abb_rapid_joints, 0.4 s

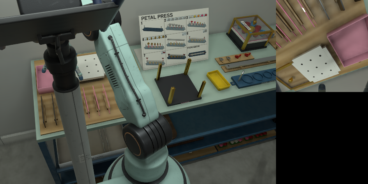R joints -19 34 85 -2 56 -8, 508 183 168, -5 0 -100, 88 47 -4, 142, tips 0 -103 132, 89 51 134, -89 51 134. Torso joints 272. Base. Camera -405 216 1030, 60 -27 -75, -33 -94 7
MoveAbsJ [-19.0,33.6,85.0,-1.9,56.2,-7.8], vmax, fine, tool0;
g_MoveTo 142.1;
Set_thumb [0.0,-103.5,131.5];
Set_index [88.8,51.3,134.0];
Set_middle [-88.9,51.3,134.0];
Set_torso [271.7];
Set_base [0.0,0.0,0.0];

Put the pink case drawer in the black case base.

MoveAbsJ [-20.8,45.0,67.4,-2.3,61.2,11.0], vmax, fine, tool0;
Set_thumb [0.0,-101.2,134.2];
Set_index [86.3,50.0,135.0];
Set_middle [-86.4,50.1,134.9];
Set_base [0.0,0.1,0.0];
